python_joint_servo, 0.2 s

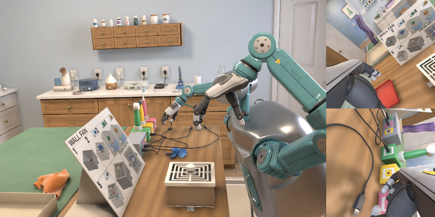R joints 68 121 -52 103 133 -40 -76, 485 -589 40, 32 -37 -87, 75 66 -1, 19, tips 17 23 107, 17 71 108, 6 43 74. L joints 50 122 34 99 125 -102 26, 376 377 325, 0 0 -100, -100 0 0, 96, tips 15 12 123, 21 -106 124, 4 -106 125. Torso joints 48. Base. Camera 544 1182 580, -2 -97 -25, -100 4 -5
right.servo_j([1.184, 2.109, -0.912, 1.791, 2.330, -0.690, -1.326])
right.gripper.move(0.019)
right.move_thumb(0.017, 0.023, 0.107)
right.move_index(0.017, 0.071, 0.108)
right.move_middle(0.006, 0.043, 0.074)
left.servo_j([0.870, 2.126, 0.599, 1.728, 2.179, -1.785, 0.452])
left.gripper.move(0.096)
left.move_thumb(0.015, 0.012, 0.123)
left.move_index(0.021, -0.106, 0.124)
left.move_middle(0.004, -0.106, 0.125)
torso.move(0.048)
base.move(0.000, 0.000, 0.000)

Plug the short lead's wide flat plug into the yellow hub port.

right.servo_j([0.970, 2.242, -0.839, 1.896, 2.242, -0.469, -0.947])
right.move_thumb(0.017, 0.024, 0.107)
left.servo_j([0.870, 2.126, 0.598, 1.728, 2.179, -1.785, 0.452])
